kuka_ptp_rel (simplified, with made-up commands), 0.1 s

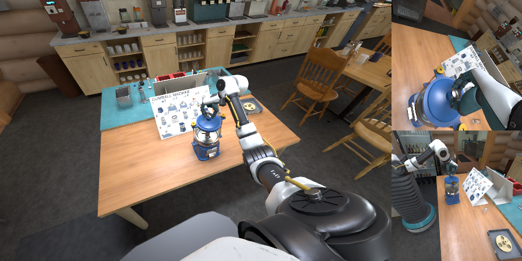R joints 34 27 86 48 -91 -33, 558 -345 316, -1 -1 -100, 80 60 -1, 23, tips 15 28 124, 24 66 125, 6 66 124, -10 40 59, -21 40 54. Torso joints 459. Base. Head -25 48. Camera 63 -39 839, 61 -28 -74, -42 -91 0

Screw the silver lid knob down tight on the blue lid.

PTP_REL {A1 -1.34, A2 -3.03, A3 2.16, A4 -10.13, A5 0.48, A6 10.52}
GRIP(7.6)
SET_thumb({thumb_x -0.8, thumb_y -2.1, thumb_z 0.0})
SET_index({index_x 0.1, index_y 1.1, index_z 0.1})
